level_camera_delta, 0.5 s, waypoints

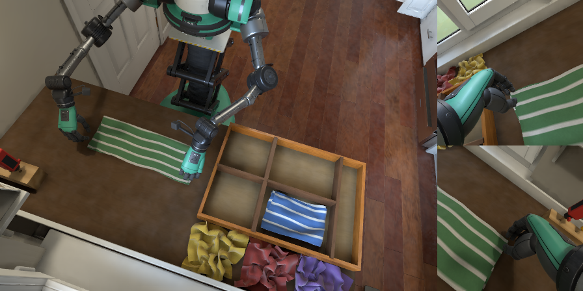R -465 955 546, 23 97 6, -11 9 -99, 16, tips 15 31 124, 21 62 125, 4 62 125, -12 61 121, -28 63 109. L -62 954 407, -19 97 16, 25 -11 96, 13, tips 16 -33 124, 21 -61 126, 4 -61 125, -12 -62 122, -28 -64 109. Base. Camera 1764, 6 88 47, 100 -7 0

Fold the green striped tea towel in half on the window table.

R518508515493462510484t500509499i500494500m500495500r500497500l500498500 L473510527495474490493t500496499i500506499m500504500r500503500l500502500 B500500500
